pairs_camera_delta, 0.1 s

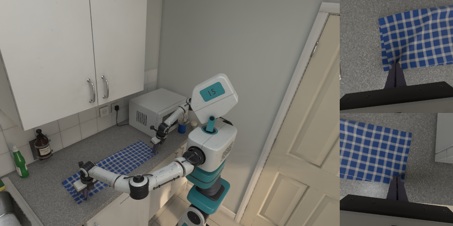R -122 297 1551, -30 75 59, 63 -31 71, 2. L -487 474 1147, -30 75 59, 64 -31 71, 2. Camera 1031, 10 -88 -47

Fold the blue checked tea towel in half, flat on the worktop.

R: position x=+0 y=+7 z=+4 rotation rx=-0.1 ry=+0.2 rz=-0.3 grip=+2 | L: position x=-1 y=+8 z=+5 rotation rx=+0.0 ry=+0.1 rz=+0.0 grip=-1
